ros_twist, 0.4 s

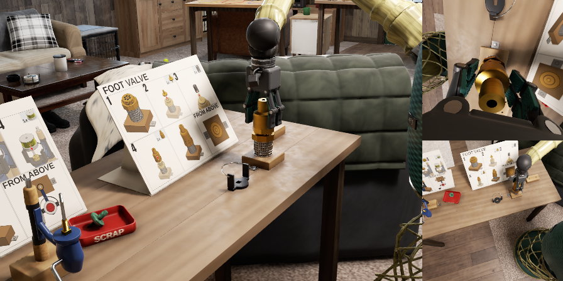R 561 -118 931, -1 -1 -100, 78 -63 0, 65. Base. Camera 595 1180 1382, 8 -93 -37, -100 -7 -3

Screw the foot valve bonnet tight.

twist: {linear: {x: 0.000, y: 0.000, z: 0.001}, angular: {x: 0.01, y: 0.01, z: 1.96}}
gripper: {position: 0.065}
cmd_vel: {linear: {x: 0.000, y: 0.000}, angular: {z: 0.000}}
